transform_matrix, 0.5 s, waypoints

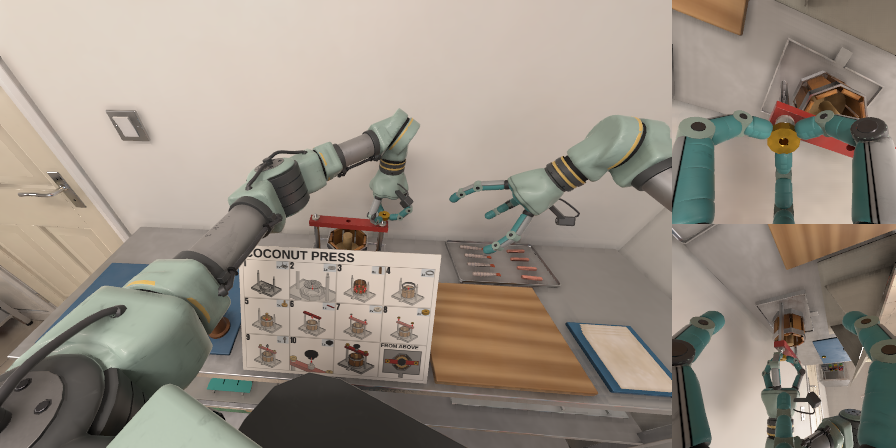R 629 -64 284, 0 56 -83, -86 42 28, 130, tips 0 -73 147, 63 36 147, -63 36 147. L 638 150 206, 0 0 -100, -95 32 0, 25, tips 0 20 131, 18 -10 131, -18 -11 131. Base. Head 26 40. Camera 105 37 636, 68 33 -65, 44 -90 0
right matrix: -0.503 -0.865 -0.002 0.629 -0.717 0.416 0.560 -0.064 -0.483 0.282 -0.829 0.284; gripper: 0.130; thumb: 0.000 -0.073 0.147; index: 0.063 0.036 0.147; middle: -0.063 0.036 0.147
left matrix: -0.319 -0.948 -0.002 0.638 -0.948 0.319 0.001 0.150 -0.001 0.002 -1.000 0.206; gripper: 0.025; thumb: 0.000 0.020 0.131; index: 0.018 -0.010 0.131; middle: -0.018 -0.011 0.131
base: 0.000 0.000 0.000
head: 0.451 0.700

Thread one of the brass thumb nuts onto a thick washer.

right matrix: -0.503 -0.864 -0.002 0.630 -0.717 0.416 0.559 -0.064 -0.482 0.282 -0.829 0.284; gripper: 0.129; thumb: 0.000 -0.073 0.146; middle: -0.063 0.037 0.147
left matrix: -0.319 -0.948 -0.002 0.637 -0.948 0.319 0.002 0.150 -0.001 0.003 -1.000 0.196; gripper: 0.011; thumb: 0.000 0.016 0.129; index: 0.012 -0.007 0.128; middle: -0.012 -0.007 0.128
